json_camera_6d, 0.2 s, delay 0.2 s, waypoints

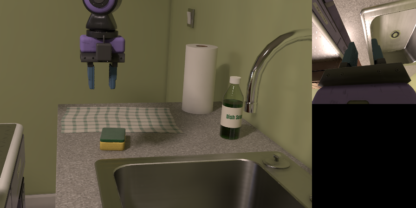R -123 -49 928, -5 96 28, 98 -2 22, 35. Camera 1334, 5 -96 -28
{"arm": {"position": [-0.123, -0.049, 0.928], "rotation": [-0.216, -0.279, 0.936, 0.975, -0.015, 0.221], "gripper": 0.035}}

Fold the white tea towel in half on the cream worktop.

{"arm": {"position": [-0.166, -0.058, 1.013], "rotation": [-0.217, -0.281, 0.935, 0.975, -0.017, 0.221], "gripper": 0.035}}
